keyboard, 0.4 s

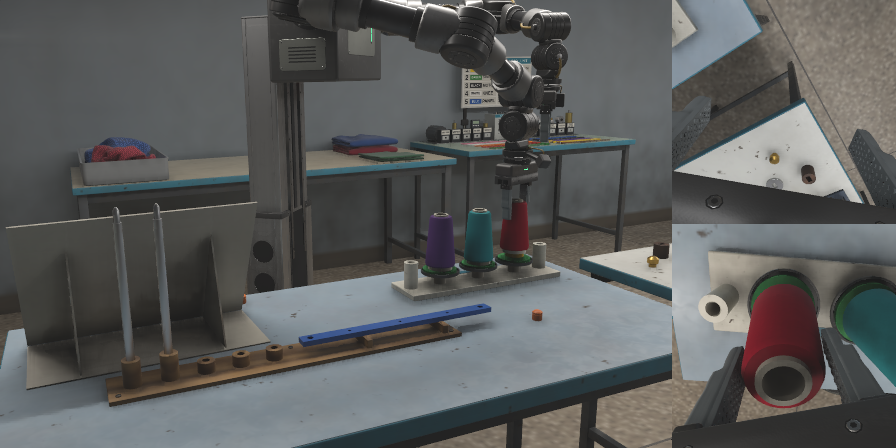R 425 322 1508, 0 100 0, -76 0 -65, 58. L 571 162 1764, 0 100 0, 35 0 94, 110. Camera 485, 0 22 98, 100 2 0

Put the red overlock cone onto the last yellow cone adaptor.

R> f8 x7
